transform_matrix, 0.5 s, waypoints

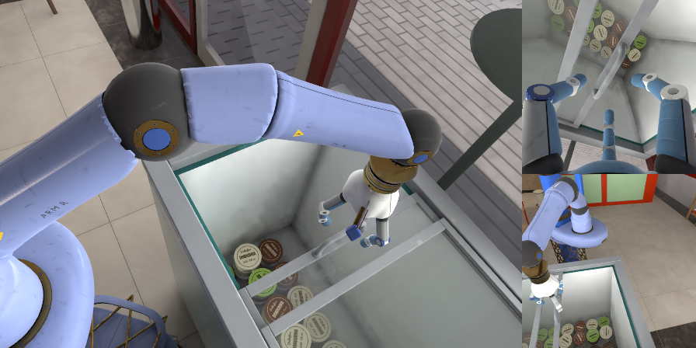R 367 -519 944, 0 0 -100, 71 70 0, 73, tips 0 -45 146, 39 22 146, -39 22 146. Camera 9 -366 1548, 56 5 -83, 25 -96 11
matrix: -0.704 0.710 0.001 0.367 0.710 0.704 0.003 -0.519 0.001 0.003 -1.000 0.944; gripper: 0.073; thumb: 0.000 -0.045 0.146; index: 0.039 0.022 0.146; middle: -0.039 0.022 0.146

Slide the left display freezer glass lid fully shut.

matrix: -0.703 0.711 0.003 0.367 0.711 0.703 0.000 -0.520 -0.003 0.002 -1.000 0.905; gripper: 0.074; index: 0.039 0.023 0.146; middle: -0.039 0.023 0.146
